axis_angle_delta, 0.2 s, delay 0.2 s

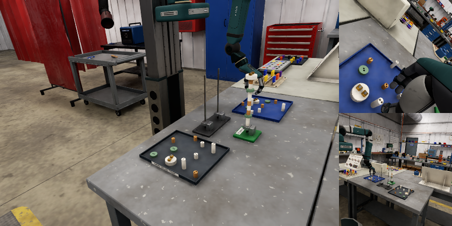R 494 -19 86, 0 0 -100, 100 -8 0, 32, tips 15 24 124, 21 70 126, 4 70 126. Base. Camera 839 -1086 473, -59 69 -42, 78 62 -8

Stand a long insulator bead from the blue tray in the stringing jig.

position: -0.1 0.2 -2.4; gripper: 2.8; thumb: 0.0 0.1 0.0; index: 0.0 -0.2 0.0; middle: 0.0 -0.2 0.0
